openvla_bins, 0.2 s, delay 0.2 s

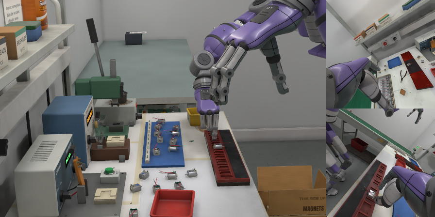R 152 76 1500, 9 96 28, -1 28 -96, 11, tips 15 28 125, 16 66 126, 7 43 69, -10 42 60. L 138 -28 790, 2 96 28, 95 -11 30, 96, tips 15 12 123, 21 -106 124, 4 -106 125, -13 -107 122. Base. Camera 570, -3 -96 -28

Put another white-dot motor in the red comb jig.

90 131 135 130 136 136 30 128 128 128 127 128 128 128 128 128 128 128 129 128 128 128 128 128 128 255 128 128 128 128 128 128 128 128 128 128 128 128 128 128 128
